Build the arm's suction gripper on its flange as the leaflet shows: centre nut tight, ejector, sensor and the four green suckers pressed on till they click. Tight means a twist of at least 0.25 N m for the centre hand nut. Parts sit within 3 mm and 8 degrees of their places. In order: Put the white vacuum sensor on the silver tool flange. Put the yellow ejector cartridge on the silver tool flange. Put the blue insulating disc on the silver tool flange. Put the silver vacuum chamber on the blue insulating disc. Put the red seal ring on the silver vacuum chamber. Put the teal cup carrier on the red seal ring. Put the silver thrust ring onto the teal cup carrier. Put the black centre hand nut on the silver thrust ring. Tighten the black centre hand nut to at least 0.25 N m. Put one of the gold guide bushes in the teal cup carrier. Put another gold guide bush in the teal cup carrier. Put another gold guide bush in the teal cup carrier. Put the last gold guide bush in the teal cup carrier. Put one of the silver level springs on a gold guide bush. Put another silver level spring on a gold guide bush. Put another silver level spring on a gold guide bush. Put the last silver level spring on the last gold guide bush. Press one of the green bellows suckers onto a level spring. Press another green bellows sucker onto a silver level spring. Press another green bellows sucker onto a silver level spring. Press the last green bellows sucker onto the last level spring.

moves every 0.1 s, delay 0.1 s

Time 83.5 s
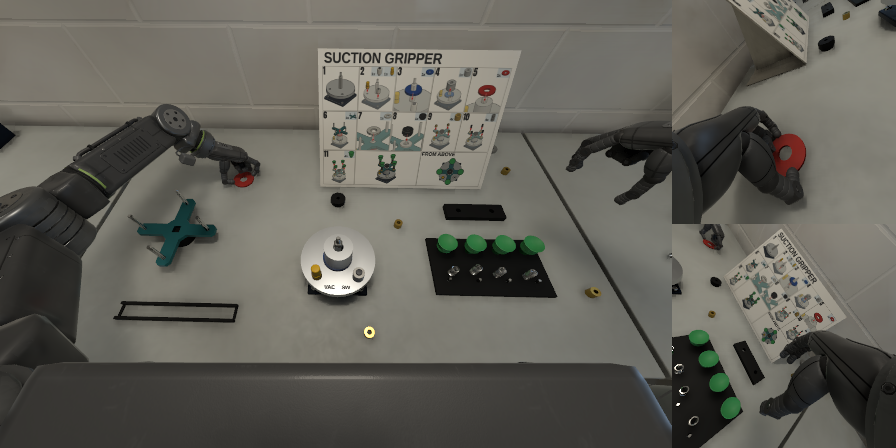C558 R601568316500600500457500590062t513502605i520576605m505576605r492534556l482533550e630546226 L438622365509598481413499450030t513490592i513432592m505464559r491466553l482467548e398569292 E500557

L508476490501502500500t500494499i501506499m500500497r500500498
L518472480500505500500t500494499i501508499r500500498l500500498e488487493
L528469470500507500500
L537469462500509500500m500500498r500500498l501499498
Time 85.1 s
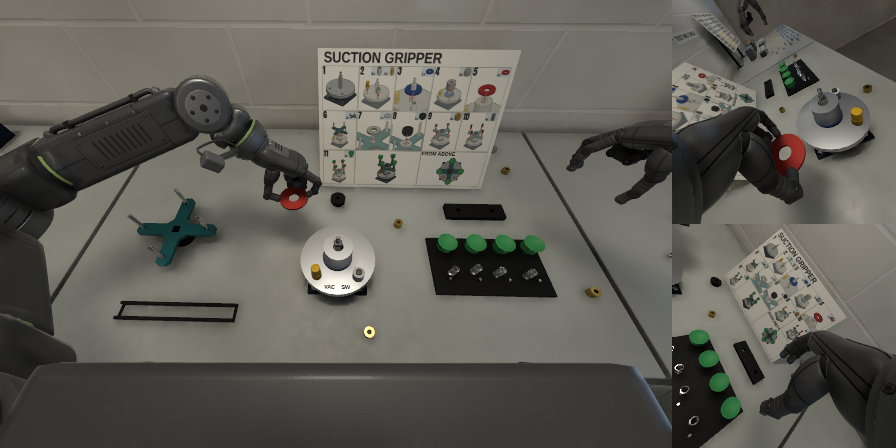C558 R601568316500600500457500590062t513502605i520576605m505576605r492534556l482533550e629546227 L484588319502598480401499488030t513490592i513431592m505463553r492465548l482466543e397557294 E500557

L544488453500510499500
L538496460500508499500e524496519
L529503468500506499500e522499515
L518507480
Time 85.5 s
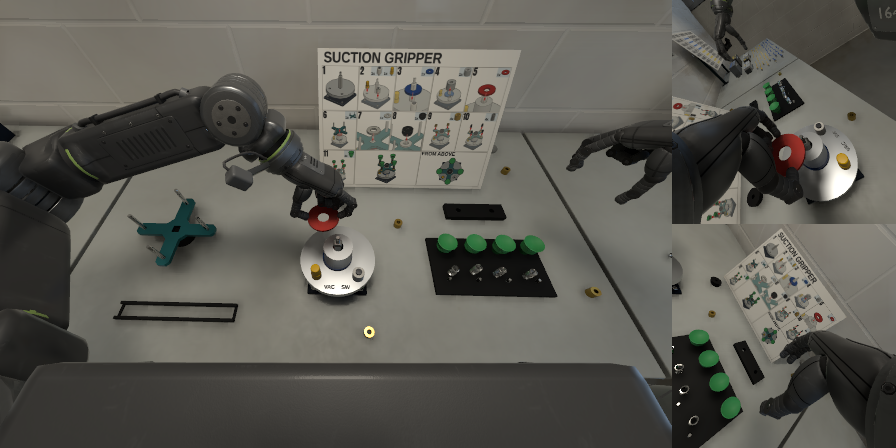C558 R601568316500600500457500590062t513502605i520576605m505576605r492534556l482533550e629546227 L498585306500598480400500498030t513490592i513431592m505463553r492465548l482466543e404556300 E500557

L508508489
L502507496
hold
L499502499
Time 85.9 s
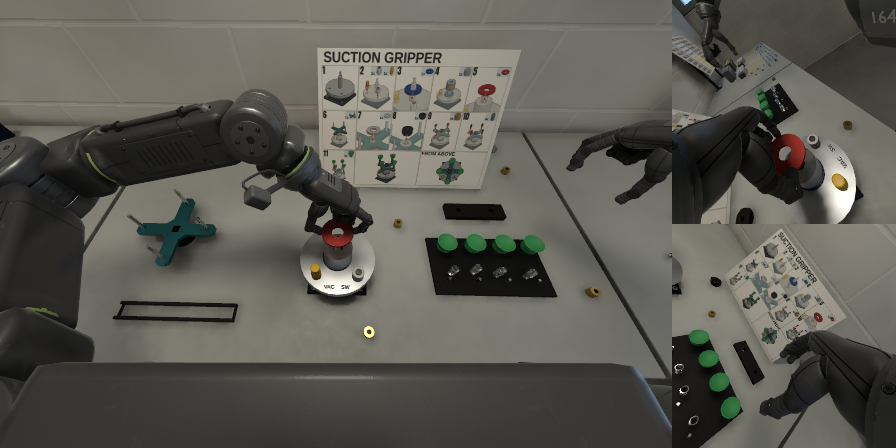C558 R601568316500600500457500590062t513502605i520576605m505576605r492534556l482533550e629546227 L501587302500598480400500500030t513490592i513431592m505463553r492465548l482466543e406557301 E500557

hold
hold
L499500499
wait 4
L499500498
L499501497
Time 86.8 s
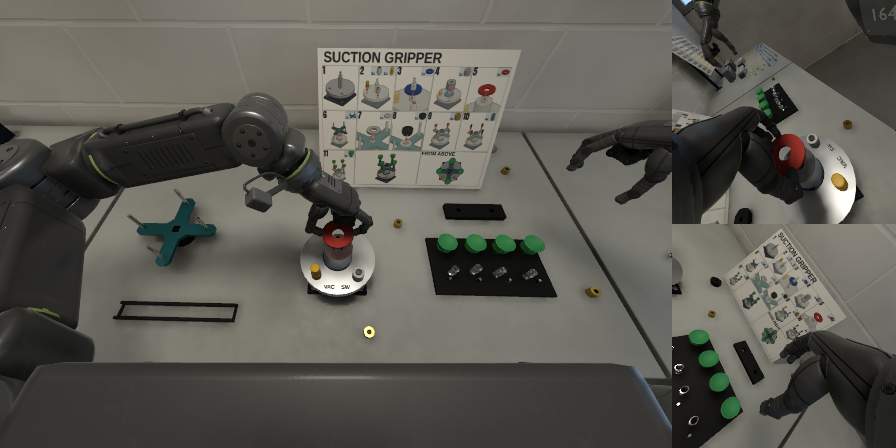C558 R601568316500600500457500590062t513502605i520576605m505576605r492534556l482533550e629546227 L501588302500598480400500500030t513490592i513431592m505463553r492465548l482466543e406557301 E500557

L499503497
L499505498
L499506498
L499507499
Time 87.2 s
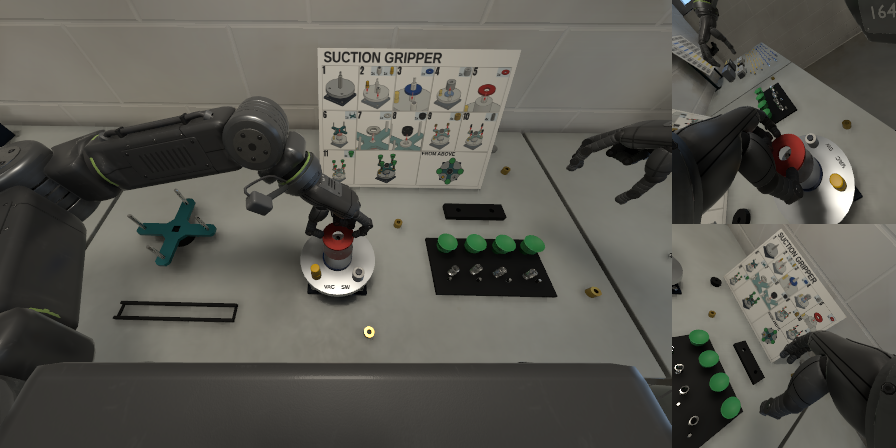C558 R601568316500600500457500590062t513502605i520576605m505576605r492534556l482533550e629546227 L501589302500598480400500500030t513490592i513431592m505463553r492465548l482466543e406558301 E500557

L499507499
L499507499
L499507499
L499507499
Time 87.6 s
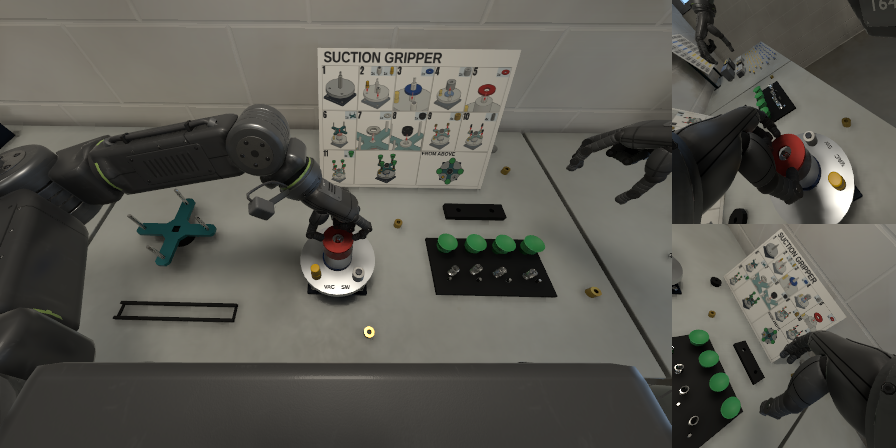C558 R601568316500600500457500590062t513502605i520576605m505576605r492534556l482533550e629546227 L501591302500598480400500500030t513490592i513431592m505463553r492465548l482466543e406559301 E500557

L499507499
L499506499
L499506499
L499506499
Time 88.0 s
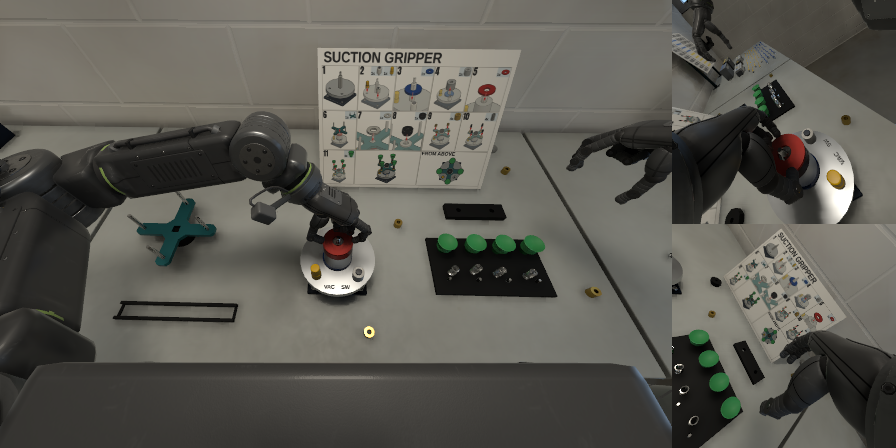C558 R601568316500600500457500590062t513502605i520576605m505576605r492534556l482533550e629546227 L501594302500598480400500500030t513490592i513431592m505463553r492465548l482466543e405561300 E500557

L499507499
L499507499
L499507499
L499507499
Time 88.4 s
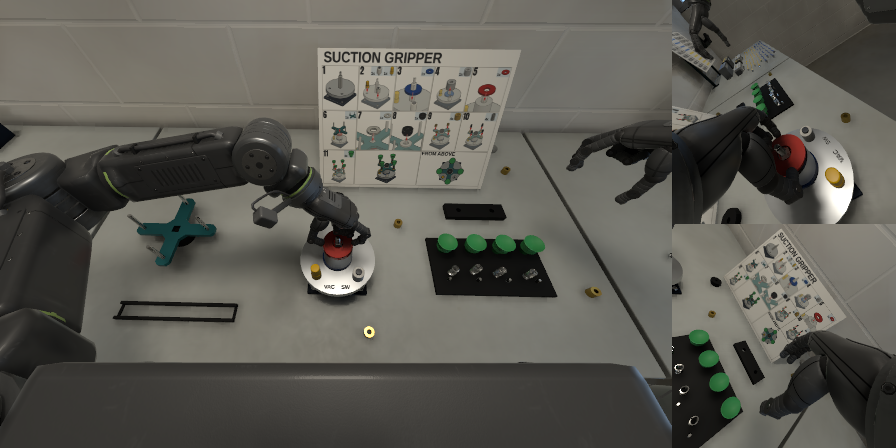C558 R601568316500600500457500590062t513502605i520576605m505576605r492534556l482533550e629546227 L501596302500598480400500500030t512490592i513432592m505463553r492465548l482466543e405562300 E500557

L499506499
L499505499
L499505499t501493499m500499499r500499499l500499499
L499504499
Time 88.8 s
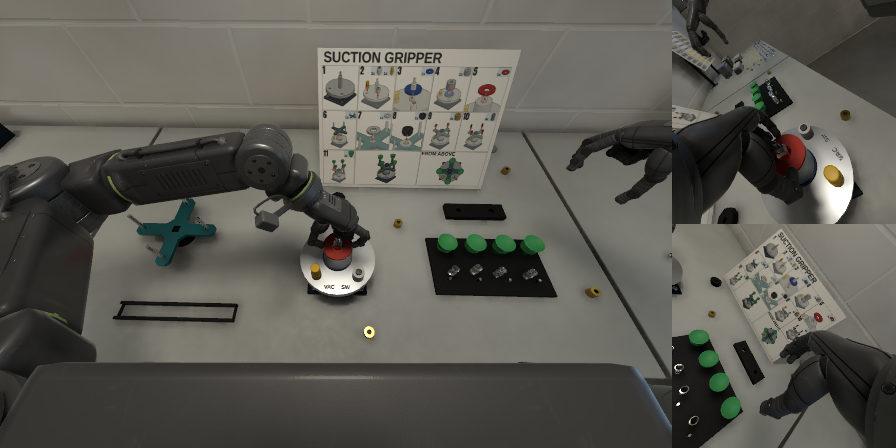C558 R601568316500600500457500590062t513502605i520576605m505576605r492534556l482533550e629546227 L501598302500598480400500500030t512490592i513432592m505462553r492465548l482465543e405563300 E500557

L499503499
L499499499
hold
hold
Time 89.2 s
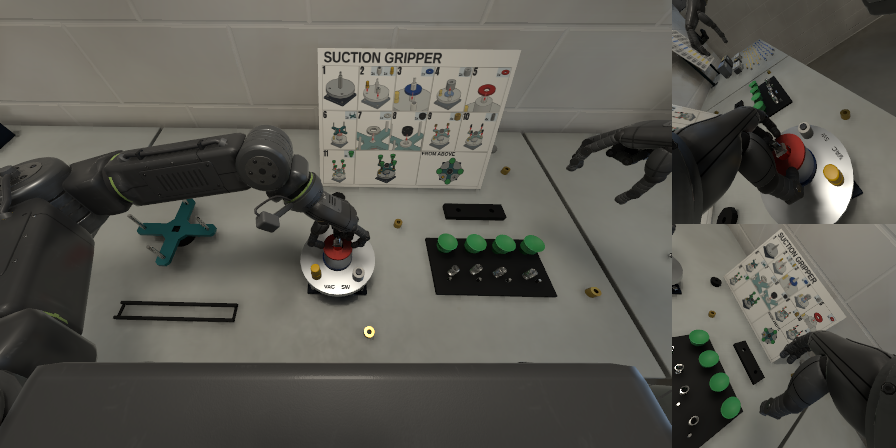C558 R601568316500600500457500590062t513502605i520576605m505576605r492534556l482533550e629546227 L501598302500598480400500500030t513490591i513432592m505462553r492465547l482465542e405563300 E500557

hold
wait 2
L499500499500500500500t500496499i500504499
Lt500499500i500501500
Lt500501500i500499500
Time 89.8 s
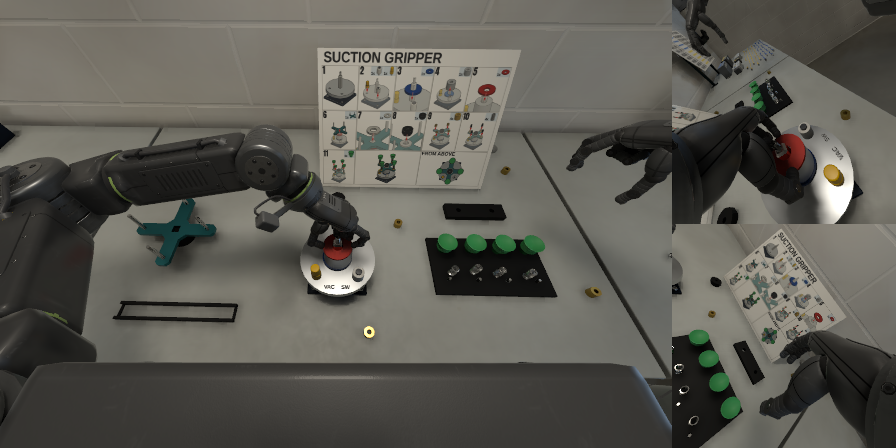C558 R601568316500600500457500590062t513502605i520576605m505576605r492534556l482533550e629546227 L501598302500598480400500500030t513490591i513431592m505462553r492465547l482465542e405563300 E500557

Lt500502500i500498501
Lt500503501i500497502
Lt500504502m500501502r500500501l500501501
L499496499t501502501m500501505r500501503l500501503
L499490498t500501501l500502505
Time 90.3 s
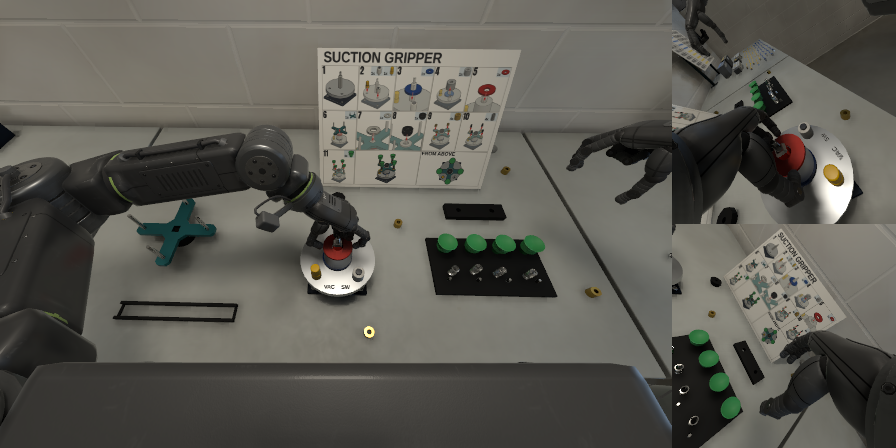C558 R601568316500600500457500590062t513502605i520576605m505576605r492534556l482533550e629546227 L501598302500598479400500500035t513494593i513428594m505463555r492465548l482465543e405563300 E500557

L499481499m500500505r500501506l500501504
L499471499m500500504l500500502
L499466499m500501504l500500501
L499466498t500499500r500500502l500500501
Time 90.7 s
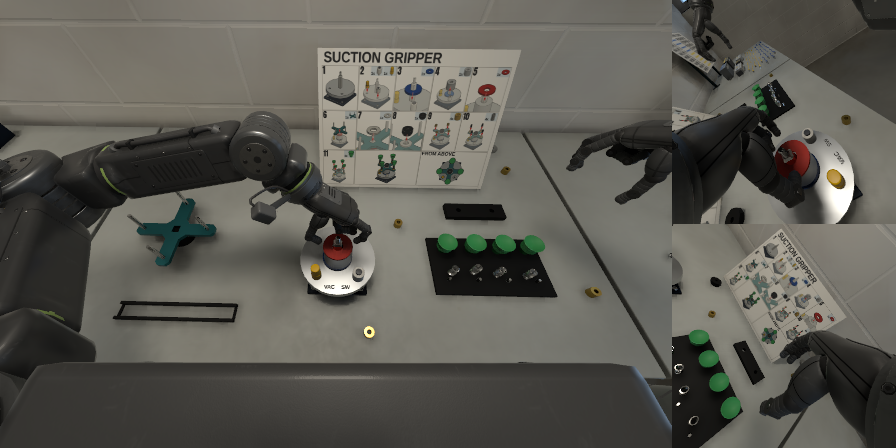C558 R601568316500600500457500590062t513502605i520576605m505576605r492534556l482533550e629546227 L501590302500598480400500500035t513494593i513428594m505463560r492466554l482466547e406559301 E500557

L499472498m500500502
Lr500500501l500500501
Ll501501502
hold
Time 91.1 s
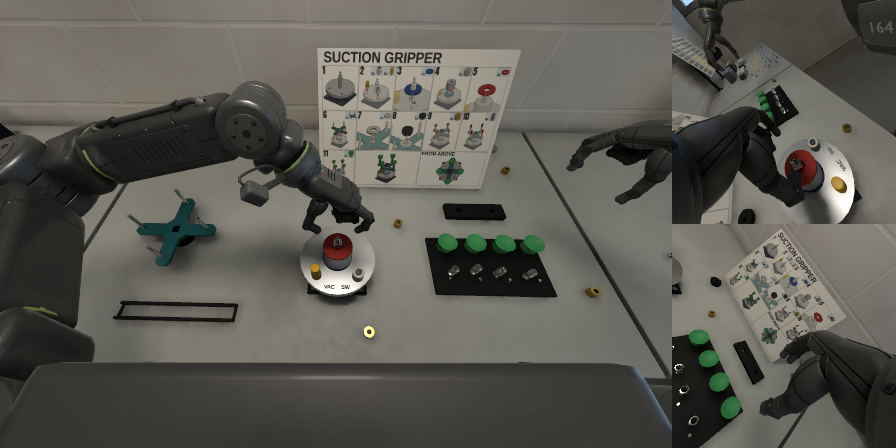C558 R601568316500600500457500590062t513502605i520576605m505576605r492534556l482533550e629546227 L501584301500598480400500500034t513493593i513428594m505463562r492466555l482467549e406556302 E500557

hold
L499499499
hold
Lt500501502i500498503m500500503
Lt500505507i502493509m499497517
Lt501511510i504487510m499482534
Lt500515508i505487507m500461538
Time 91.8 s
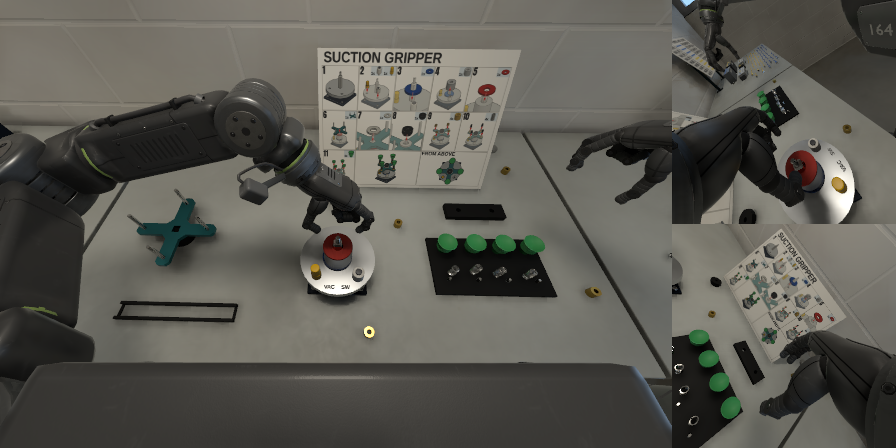C558 R601568316500600500457500590062t513502605i520576605m505576605r492534556l482533550e629546227 L501583301500598480400500500040t513496598i513423600m505463573r492466555l482468550e406556302 E500557

Lt502512503i505491502m501457525
Lt499507500i504497500m501466509
Li502499500m501480501
hold
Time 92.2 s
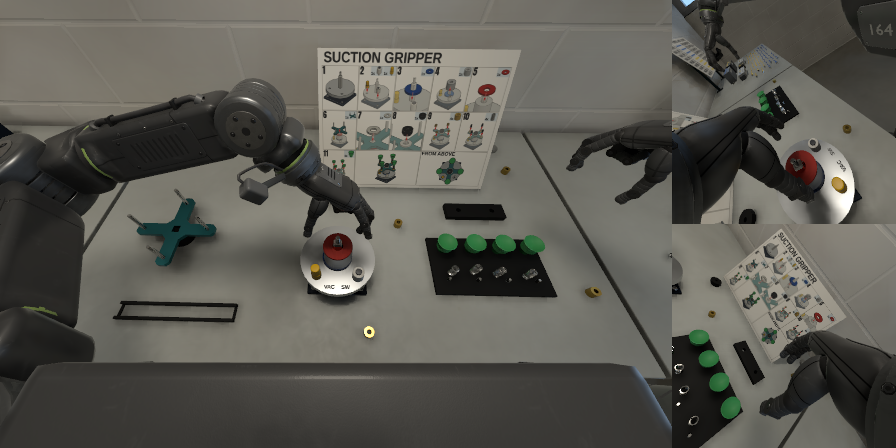C558 R601568316500600500457500590062t513502605i520576605m505576605r492534556l482533550e629546227 L501583301500598480400500500080t513510603i519411604m505417605r492466555l482468550e406556302 E500557

hold
L493488501501498500500t500498501i500505501m500502500
L483478503501495501500t500495501m500504500
L465476506502491501500i500506501m500504500
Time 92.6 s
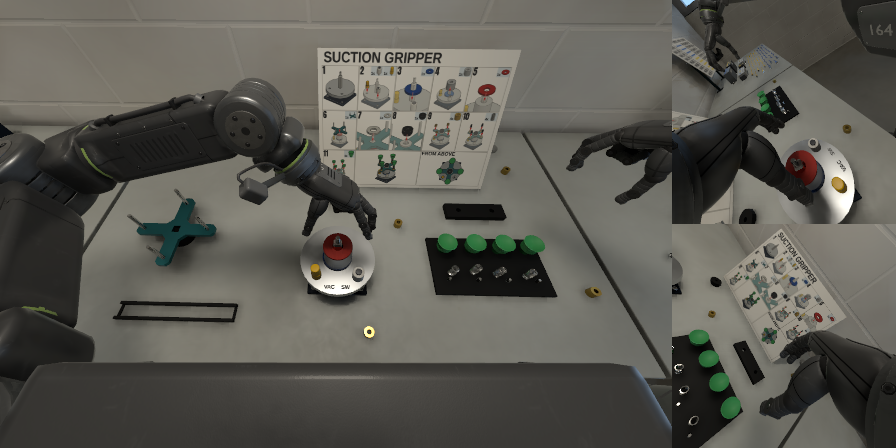C558 R601568316500600500457500590062t513502605i520576605m505576605r492534556l482533550e629546227 L500582302500598480400500499080t512510603i520414605m506412605r492466555l482468550e405554301 E500557

L449481510503489501500t500495501m500504500
L437489512503487501500m500504500e450491455
L431495513503486502500i500501500e449492447
L429498514504485502500
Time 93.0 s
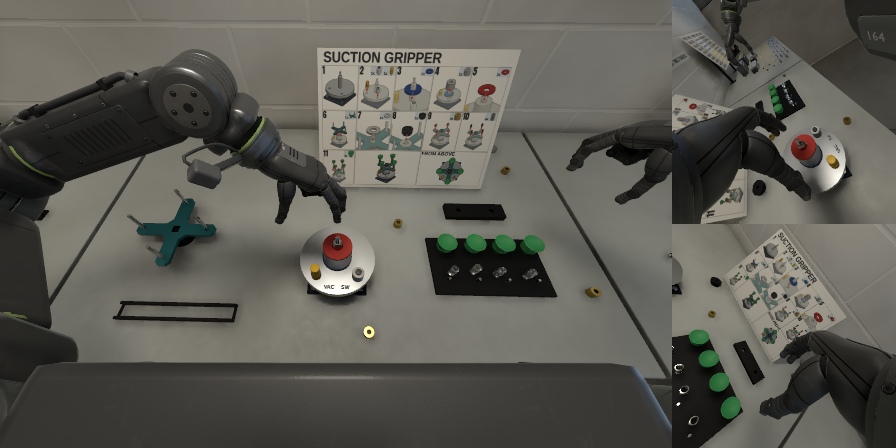C558 R601568316500600500457500590062t513502605i520576605m505576605r492534556l482533550e629546227 L485576305502599483401499487074t512505604i520418606m505417605r492466555l482468550e390551288 E500557

L429500514504484502500
L429504514504484502500
L430508514504484503500t500496501i500503501m500504500
L431515513504483503500t500500499i501500500m500500499
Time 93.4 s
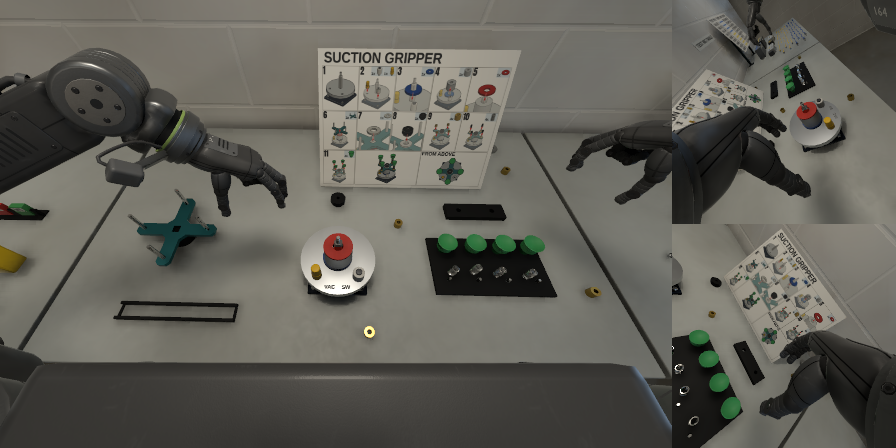C558 R601568316500600500457500590062t513502605i520576605m505576605r492534556l482533550e630546227 L462576311503599488405499469073t512504605i520418606m505418605r492466555l482468550e378550268 E500557

L432521513504483503500t500495501i500502500m500502500
L434528513504483503500t500489501i500505500m500504500r500500498l500499498
L437532512504484503500t500502499i500499499m500499500r500500501l500499500
L438535512505485503500r500500501l500500501
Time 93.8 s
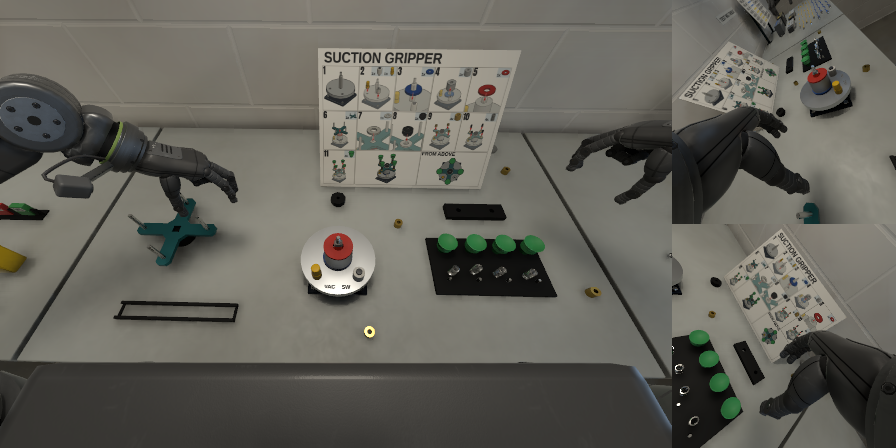C558 R601568316500600500457500590062t513502605i520576605m505576605r492534556l482533550e630546227 L441584316502600492412499452061t513496606i520422606m505422605r492466554l482467549e372548250 E500557

L439536512504485502500l500500501
L441538511504485502500
L445540510504486502500t500501500
L457539508503489502500
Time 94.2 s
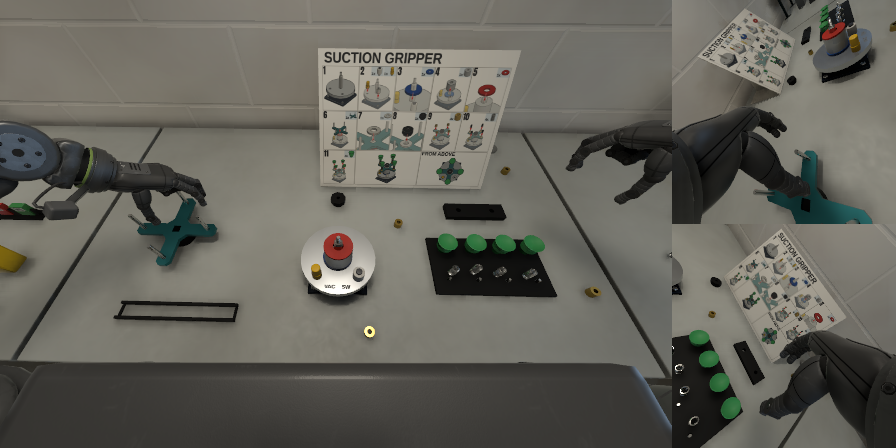C558 R601568316500600500457500590062t513502605i520576605m505576605r492534556l482533550e630546227 L422595320502600497422499438072t512503604i520419605m505419605r492466556l482467550e371546240 E500557

L470535505503492502500
L484527502502495502500
L492518500
L497509499
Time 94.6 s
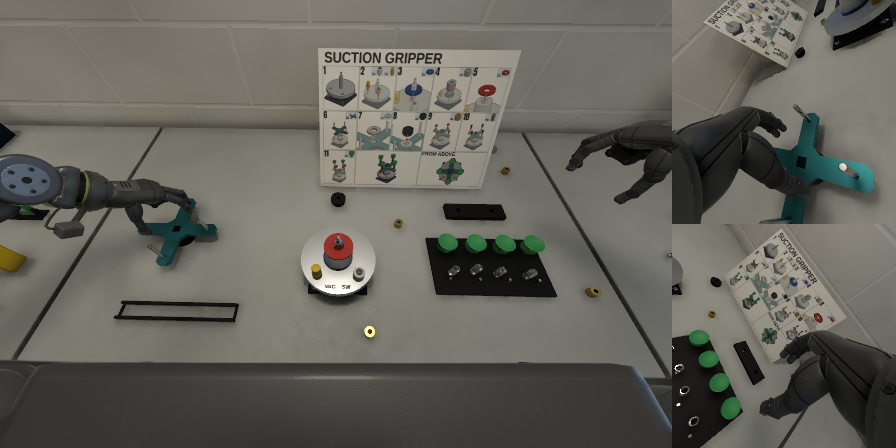C558 R601568316500600500457500590062t513502605i520576605m505576605r492534556l482533550e630546227 L412606322500600499427500431072t512503604i520419605m505419605r492466556l482467550e371546239 E500557

L499505499
hold
hold
hold
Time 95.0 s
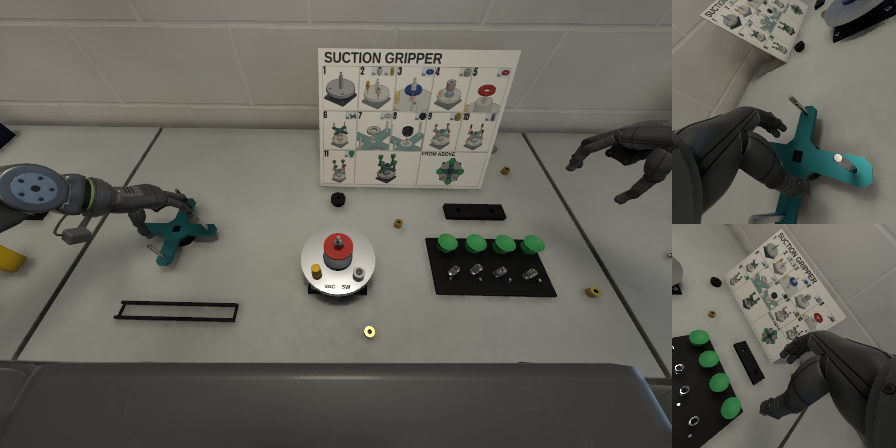C558 R601568316500600500457500590062t513502605i520576605m505576605r492534556l482533550e630546227 L412608322500600500428500431072t512503604i520419605m505419605r492466556l482467550e371546239 E500557

hold
L501507499
L502514499
L502518499
L501516499
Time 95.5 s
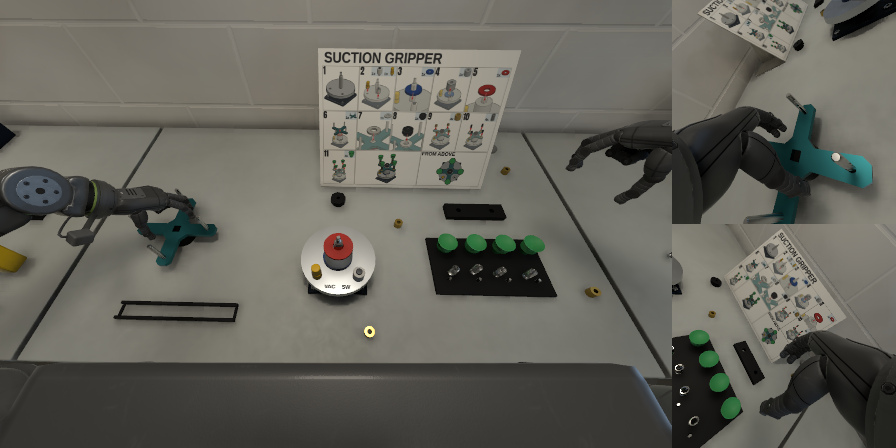C558 R601568316500600500457500590062t513502605i520576605m505576605r492534556l482533550e630546227 L412611322500600500428500431072t512503604i520419605m505419605r492466556l482467550e371547240 E500557

L501510499
hold
hold
L500500499
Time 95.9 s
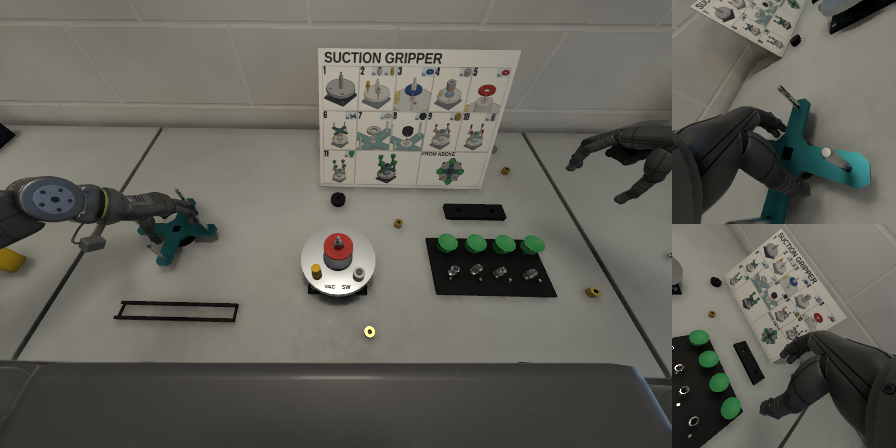C558 R601568316500600500457500590062t513502605i520576605m505576605r492534556l482533550e630546227 L412615322500600500428500431072t512503604i520419605m505419605r492466556l482467550e371548241 E500557

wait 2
Lt500495500i500507500m500505500
hold
Lt500495500i500507500m500505500
Lt500495500i500507500m500505500
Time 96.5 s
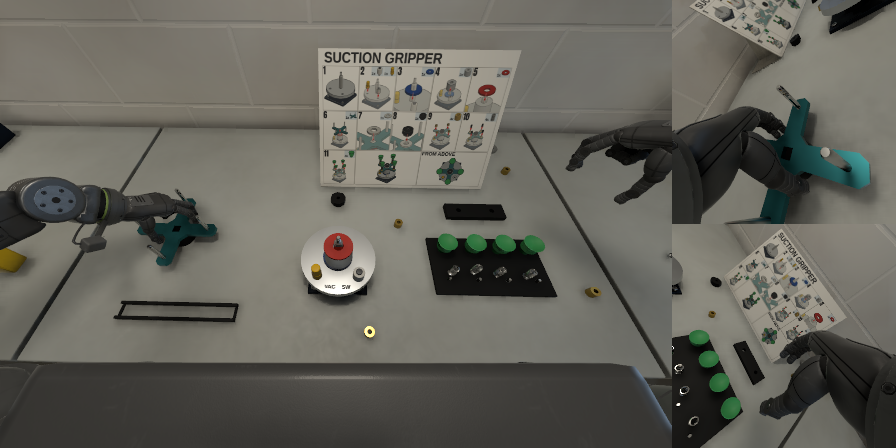C558 R601568316500600500457500590062t513502605i520576605m505576605r492534556l482533550e630546227 L412615322500600500428500431063t513499605i520424605m505423605r492466556l482467550e371548241 E500557

Lt500495500m500505500
Lt500495500i500501500m500505500
Lt500501500m500502500
Lt500494500i500505500m500503500r500500499
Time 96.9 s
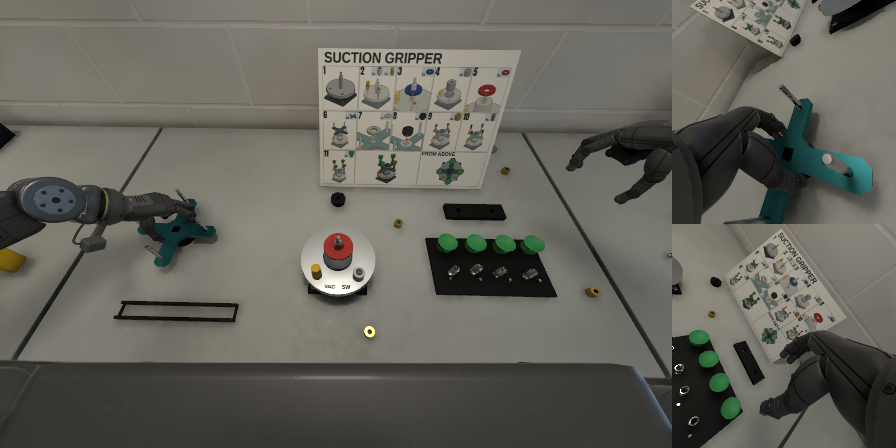C558 R601568316500600500457500590062t513502605i520576605m505576605r492534556l482533550e630546227 L412615322500600500428500431055t512496605i520428605m506427605r492466556l482467550e371548241 E500557

Lt501486500i499509500m500505500r500500497l500500498
Lt501480499i499511500m499508499
Ll501500498
Lt501481498i500511499m499508499r500500498l501499498
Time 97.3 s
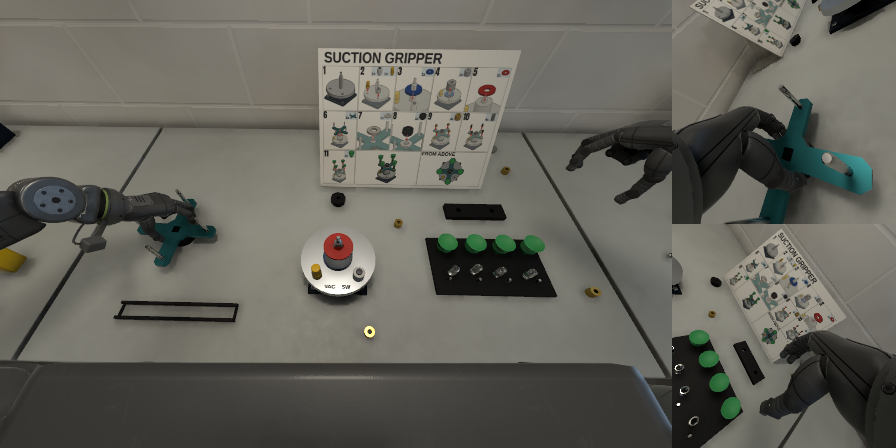C558 R601568316500600500457500590062t513502605i520576605m505576605r492534556l482533550e630546227 L412615322500600500428500431052t512494605i519430605m505429605r492466553l482467548e371548241 E500557

L500498499r500500498
L500494499r500500498l500500498
L502486499500498499500r500500498l500500498
L506476498500496499500
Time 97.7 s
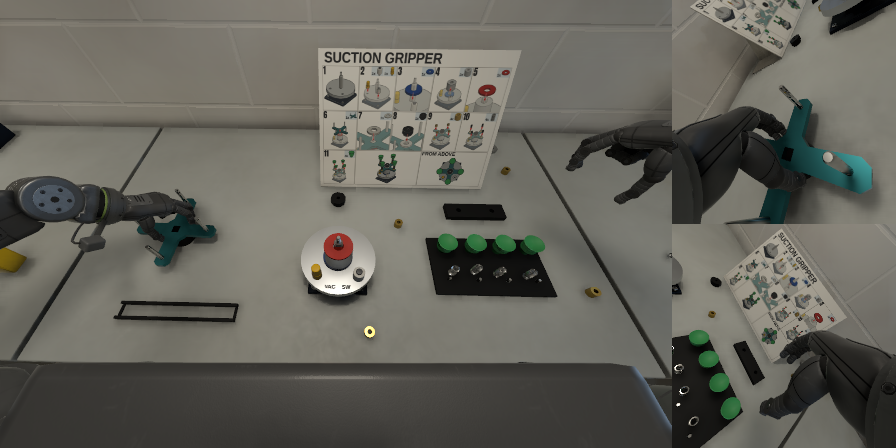C558 R601568316500600500457500590062t513502605i520576605m505576605r492534556l482533550e630546227 L413613322500600500428500430052t513494605i520430605m505429605r492466551l482466546e371547240 E500557

L516469495500491500500r500500498l500500498
L531466492500485500500
L542467491500479500500
L548471492500476500500r500499499l500499499
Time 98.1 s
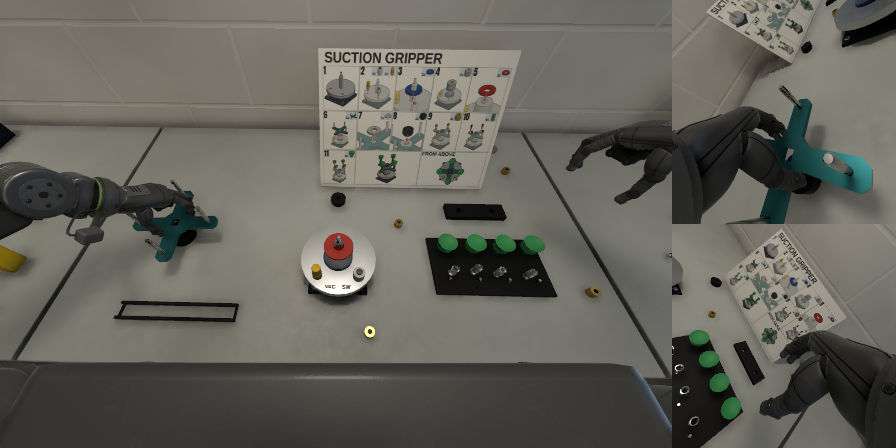C558 R601568316500600500457500590062t513502605i520576605m505576605r492534556l482533550e630546227 L420603320500600499439499421052t512494605i520430605m505429605r492466549l482466544e371545238 E500557

L547475500501475500500
L542478513501474499500
L541480523501474499500r499499499e507519555
L543480528501473499500
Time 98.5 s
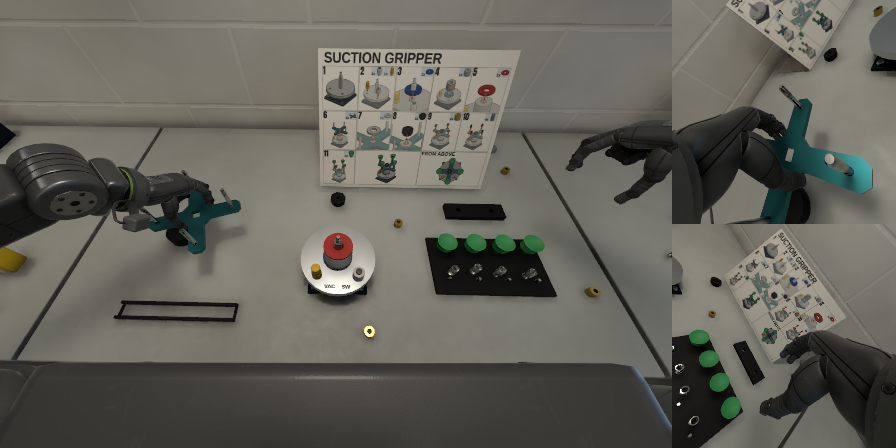C558 R601568316500600500457500590062t513502605i520576605m505576605r492534556l482533550e630546227 L435596323500600499463499407052t512494605i520430605m505429605r492465548l482465543e372550249 E500557

L546481524501475500500
L546483517501478500500e526510569
L546485510501481500500e528493564
L548486504501482499500
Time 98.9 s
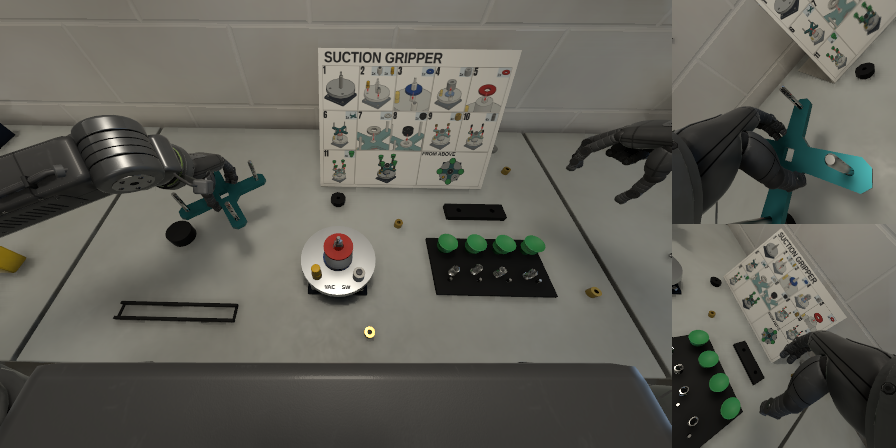C558 R601568316500600500457500590062t513502605i520576605m505576605r492534556l482533550e630546227 L449591329500600499488499401052t512494605i520430605m506429605r491465547l482465543e379553271 E500557

L549486497501482500500e540431558
L551486492501481500500e554411555
L551485483500478501500e569397547
L551485475500475501500e586399537
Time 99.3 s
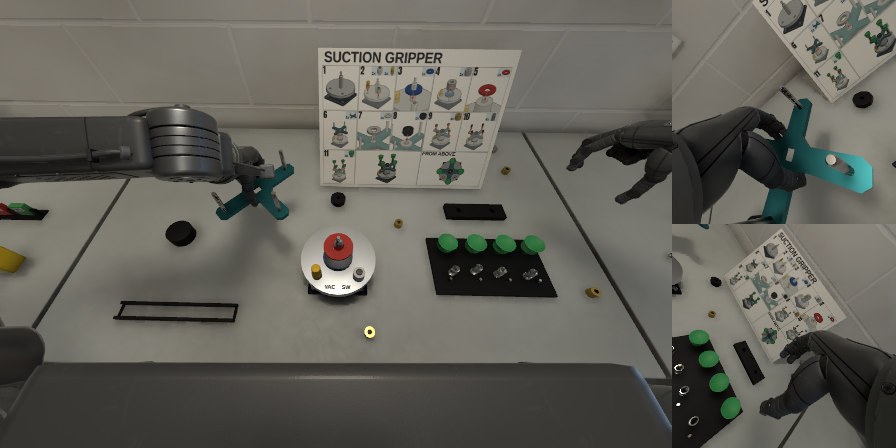C558 R601568316500600500457500590062t513502605i520576605m505576605r492534556l482533550e630546227 L467587328501600500508500400052t512494605i520430605m506429605r491465547l482465543e394530290 E500557

L549485466500473501500e595407523
L545487459501473501500e598421510
L538490454501473501500e592436498
L532493451500474501500e586448488
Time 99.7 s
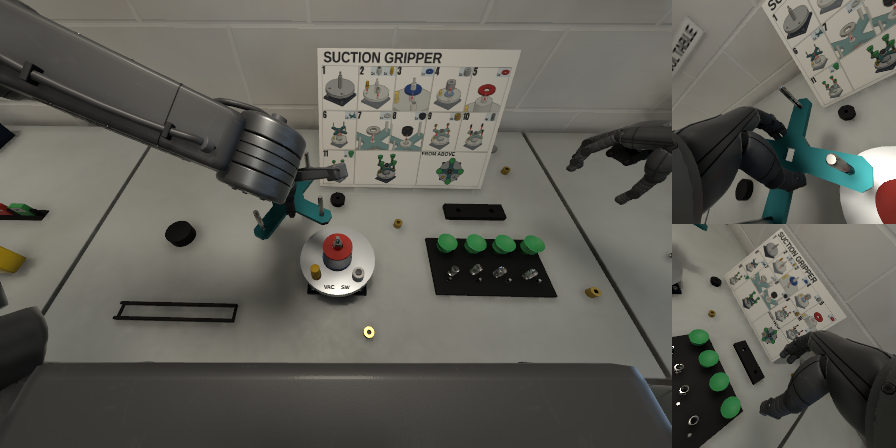C558 R601568316500600500457500590062t513502605i520576605m505576605r492534556l482533550e629546227 L482583316500600501537501407052t512494605i520430605m506429605r491465547l482465543e424503296 E500557

L535496458499474500500e585459483
L541499467499474500500e585471481
L545502477499478499500e573489490
L542506484499482499500e558504499
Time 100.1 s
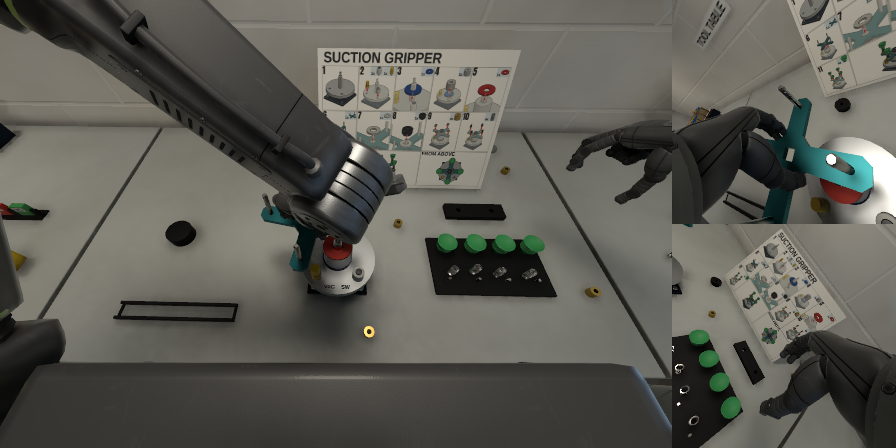C558 R601568316500600500457500590062t513502605i520576605m505576605r492534556l482533550e629546227 L494583305499600501562502421052t512494605i520430605m506429605r491465547l482465543e451492291 E500557

L529508490499489499500e537510504
L515508494e520510506
L505506496
hold
